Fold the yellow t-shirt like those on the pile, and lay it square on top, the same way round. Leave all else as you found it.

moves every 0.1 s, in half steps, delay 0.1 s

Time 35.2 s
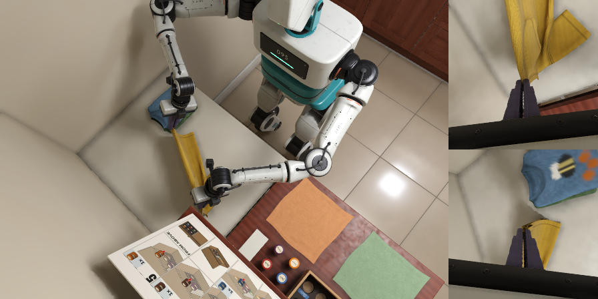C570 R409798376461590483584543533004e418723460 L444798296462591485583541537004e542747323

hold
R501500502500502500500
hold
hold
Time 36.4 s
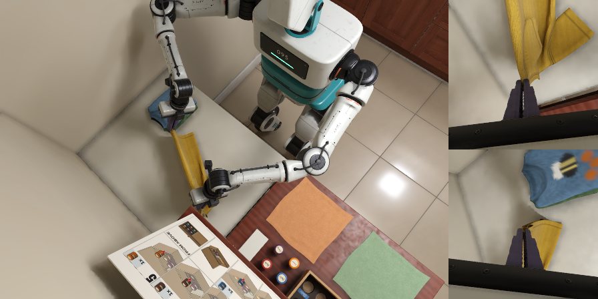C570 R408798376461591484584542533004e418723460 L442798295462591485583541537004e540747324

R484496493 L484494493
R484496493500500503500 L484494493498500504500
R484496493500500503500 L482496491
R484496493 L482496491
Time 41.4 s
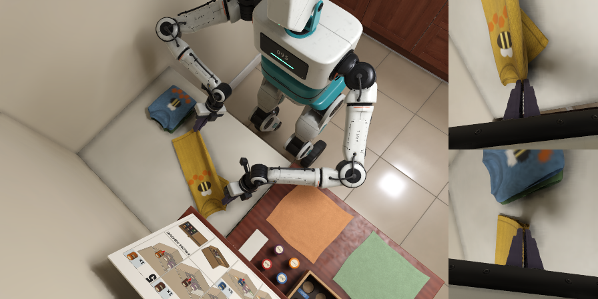C570 R430826385447582478576558530004e419740450 L465826304447582480575557534004e576766318

R520510509 L520510509498500501500
R519510507498500501500 L520514509
R515514506 L518514506
R512518505 L515514506
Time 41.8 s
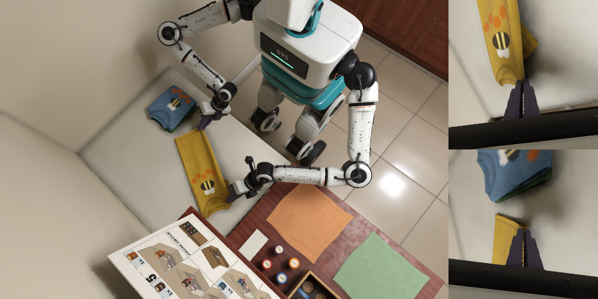C570 R434828386446581477575559529004e420743448 L470828306446582479574557534004e580767318

R509518505e504506489 L511518504
R509518505 L510518502
R508514504 L508516501
R505512503 L506512501
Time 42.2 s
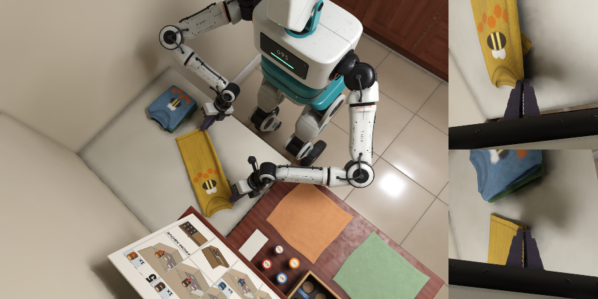C570 R436832387446581477575559529004e421745446 L472832307446582479575557534004e582768319

R503508500
L500502500
hold
L500500500
hold
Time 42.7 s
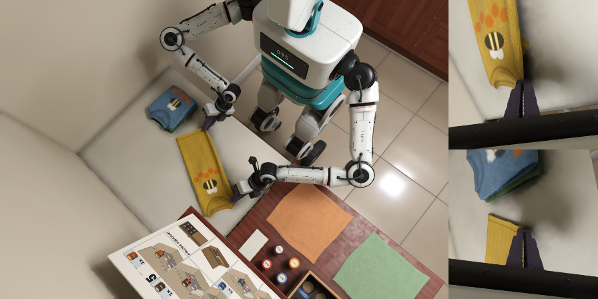C570 R437833387446581477575559529004e421745446 L472833307446582479575557534004e582769319

R501500502 L502500499498500501500
R503500503499500506500 L504500502497500505500
R507500505496500511500 L508502504496500511500
R511500504495500512500 L511502504496500514500
R511500504495500512500 L511500504495500512500
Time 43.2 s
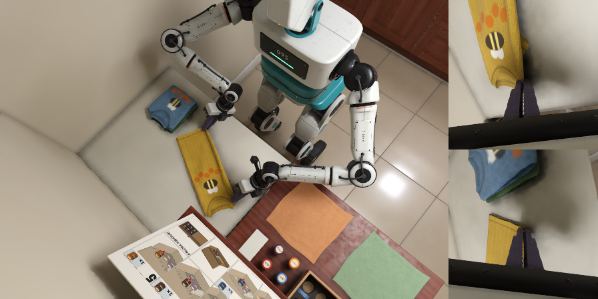C570 R438833388442578475572563528004e423748443 L473833307442578477571562533004e587770320

L505500503496500508500
hold
L500500500
R500500500
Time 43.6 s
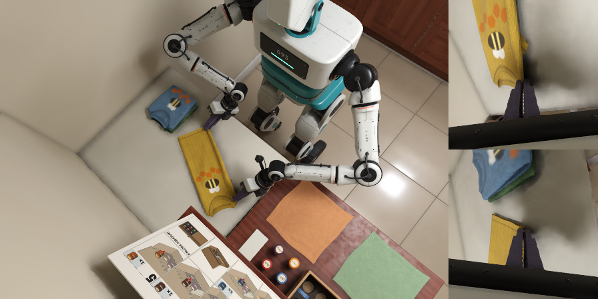C570 R439833388439575474570566527004e424749442 L474833308439575476568566531004e589771320

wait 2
R500500500500500500514 L499498498500500500514
R497498500500500500516 L496496498500500500516
R496494498 L496496498
R496494498500500500520 L496496498500500500520
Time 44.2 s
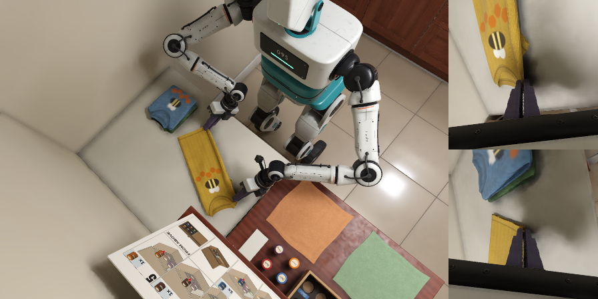C570 R439832388439575474570566527004e423749442 L474833308439575476568566531014e589771320

R496496498 L496496498
R496496498 L496496498
L496496498
hold
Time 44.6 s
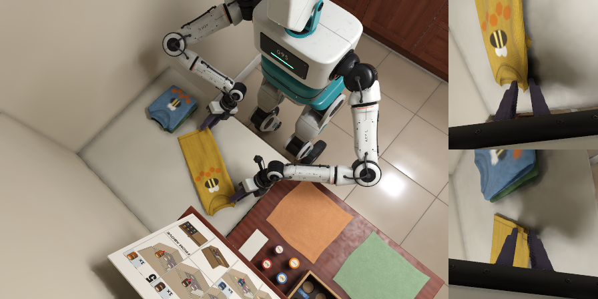C570 R438831388439575474570566527024e423748442 L473832307439575476568566531024e588771320

R505496503 L505496503
R512492505 L512492505
R519486507 L519488507
R523484509 L523484509
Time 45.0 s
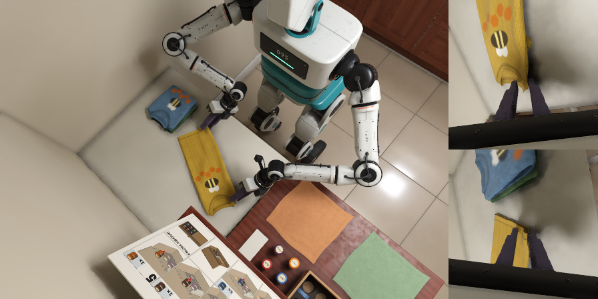C570 R440830389439575474570566527024e423748442 L475830308439575476568566532024e590770320

R525478508500500497500 L525478511502500496500
R525472508502500493500 L525472511504500492500
R518464509507502486500 L520462509506500485500
R514458507510502481500e485456520 L516456507507500481500
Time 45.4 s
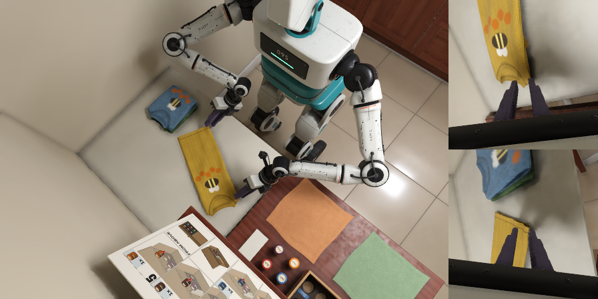C570 R445825391442577475572563528024e423745442 L480825310442578477571563533024e593765318

R508452504511500475500 L509450505511500475500
R503452500511500473500 L503450503513500471500
R497460497509500477500 L494458499510500474500
R496470495506500482500 L490470498507500481500
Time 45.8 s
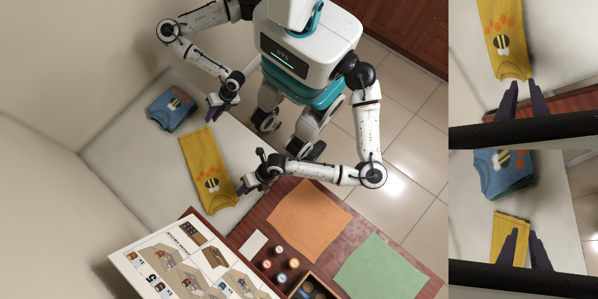C570 R446815391457588482582547532024e419735451 L481814311457589483581546537024e583759315

R497482497504500489500 L493484498504500489500
hold
hold
hold
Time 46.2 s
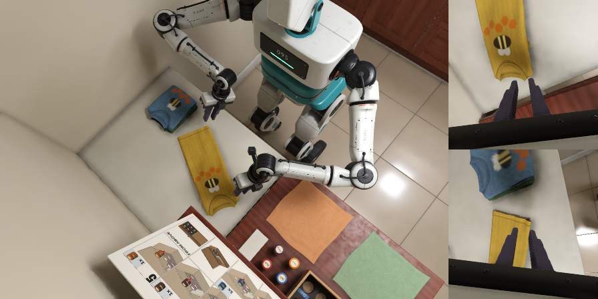C570 R446812391463592484585540533024e418734453 L480811311464592486584539538024e579757314

R496502493502494499530 L498500504503496500530
R494504484504488499500 L496502508504490502500
R492504478504484499500 L492504512504486502500
R494504474504480499500 L490506513506484501500
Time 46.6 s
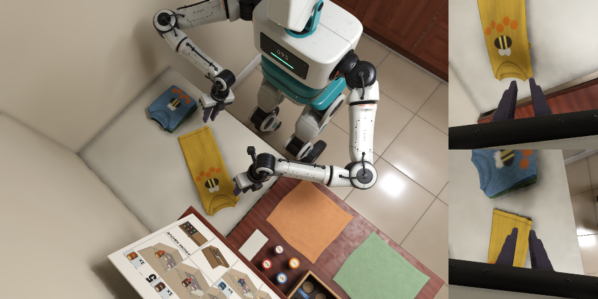C570 R445812389464592484583539539024e418733453 L480812312463592486581539543049e578758314

R491506474506478498500 L490506516507482499500
R490506472506476498500 L490504516507480499500
R489506468507474499500 L488506517507478499500
R489508465509472498500 L488506520506478501500
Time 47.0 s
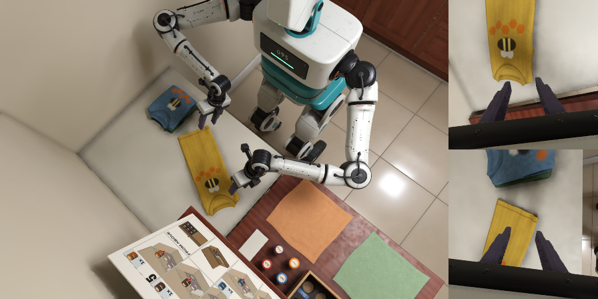C570 R443814382469593482576536555054e419733452 L478813315466593485575536556054e573760315

R489508465507470496500 L488508523508476501500
R488506463507470496500 L488506523508476501500
R488506461509470498500e506492479 L487506521508474501500
R488506458509468498500e508494475 L485506523508474501500
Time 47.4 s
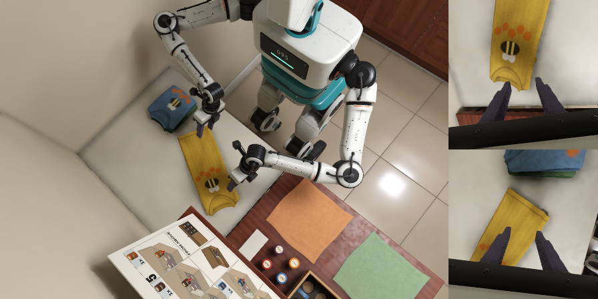C570 R441816374475595483562530573054e420732448 L475814320468594485563533570054e568762317

R487508456509466498500e508498478 L485506523510472500500e471504509
R487508456507466496500e510498474 L488506526510472500500
R487508456507466496500e510500474 L486506527508472501500
R486506457509466498500 L486508527510472502500
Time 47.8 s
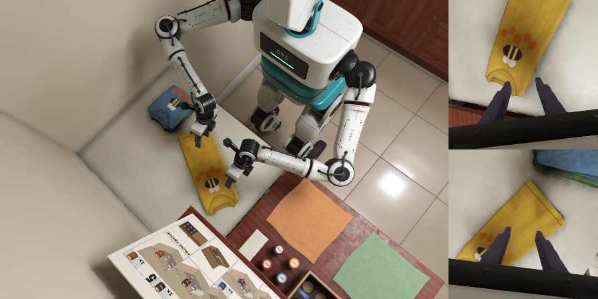C570 R439818365481597484542523588054e422732443 L472816326471595485546527584054e562764319

R484506459509466498500 L485506526511472501500
R484508459509466498500 L485508526510470500500
R485508460509466498500 L484508524510470500500
R487508462509466498500 L485506526510472500500
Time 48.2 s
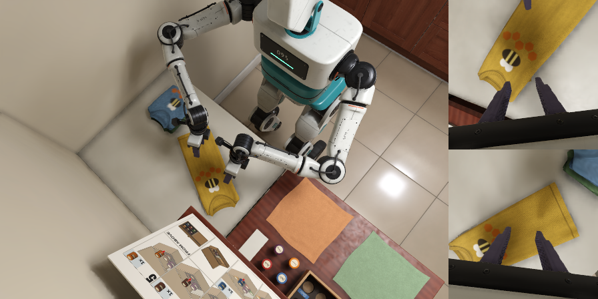C570 R436819356487598487519515597054e425734435 L469817332474596486526521594054e555767323

R487508462509468498500 L486506524510472502500
R487508462509470498500 L485508526510472502500
R488508463507470499500 L485508526508472501500
R488506466506472498500 L485508526508474501500
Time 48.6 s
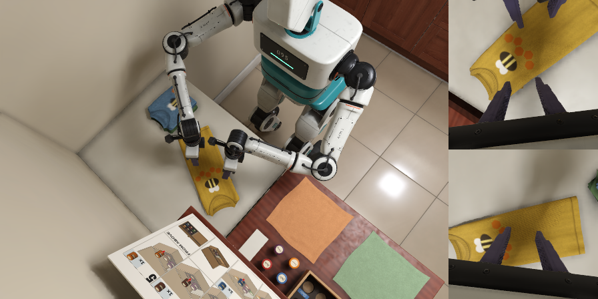C570 R434821348492599492495508600054e430737427 L466819338476596488505513599054e550769327

R489504468506474498500 L486508524508474501500
R490506469507474499500 L488508523508474501500
R491506474506476501500 L488506523508476501500
R489504478504480499500 L488506523508478501500
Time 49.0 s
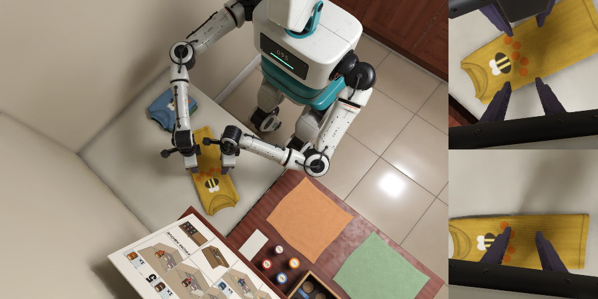C570 R432822342495600496475503597054e437740419 L463821343478597490485507599054e546772331

R491504479504482499500 L488504520508480501500
R493504482504486499500 L490504516507480499500
R495502488501492502500 L490504516506482501500
L490504516506484501500
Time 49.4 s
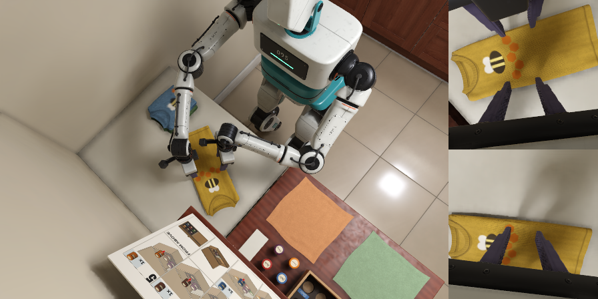C570 R431823338496600499464500593054e443742413 L460822348479597492469501595054e542773334

L491504515506486501500
R500498500500500500500 L493502511503488500500
L497502505503492500500
hold
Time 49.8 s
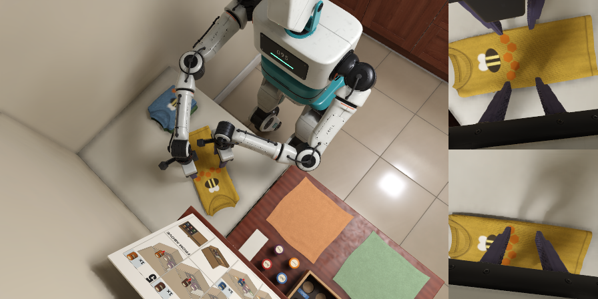C570 R430823338496600499463500593054e442742413 L459822350480598493460498592054e541774336

hold
hold
R500510500 L501508502
R499520498 L501516502
R499526498 L501524502
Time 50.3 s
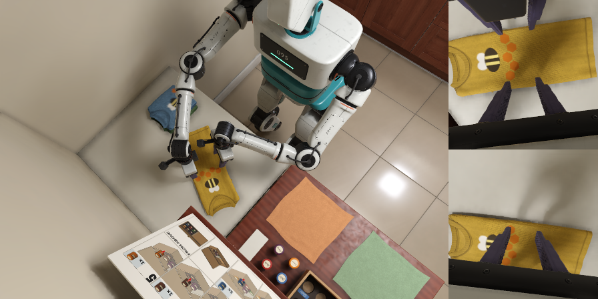C570 R430824338496600499463500593054e443743413 L459824351480598494459498591054e541775336

R499528498 L502526499e508504501
R497528500 L502526499
R498526501 L503526500
R499524498 L501524502
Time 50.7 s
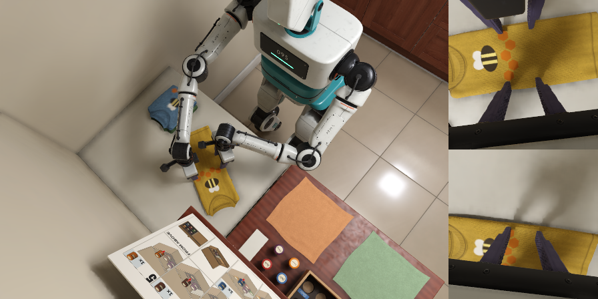C570 R430830338496600499464500593054e445746411 L459829351480598494459498591054e542776337

R499520498 L501520502
R500518500 L501518502
R498514501 L500514500
R500510500 L499510498
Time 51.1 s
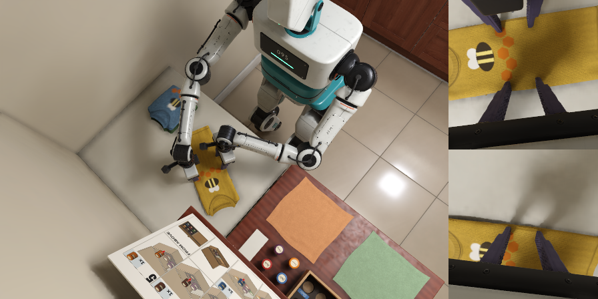C570 R430835338496600499463500593054e447749411 L459833351480598494459498591054e543778338

R502506499 L499508498
R502504499
L500502500
hold
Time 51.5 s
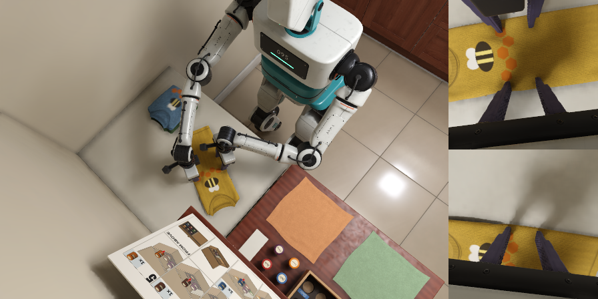C570 R430836337496600498463500593054e447749410 L459835351480598493459498591054e543778338

hold
R500504500 L500504500
R500506500500500500494 L500506500500500500494
R500506500 L500506500
hold
R500506500
hold
